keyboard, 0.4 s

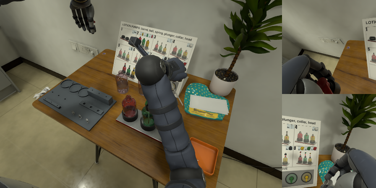R 90 373 450, -5 88 47, 85 -21 49, 1, tips 15 36 125, 16 59 125, 6 44 68, -10 41 60, -21 40 55. L -208 273 639, 0 100 0, 38 0 -92, 21, tips 15 -27 125, 21 -65 126, 4 -62 125, -13 -57 121, -28 -60 109. Base. Camera 604, -1 72 69, 100 1 0

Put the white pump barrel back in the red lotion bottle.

R> a71 r37 s3 i21 e15 j11 x1 L> x16
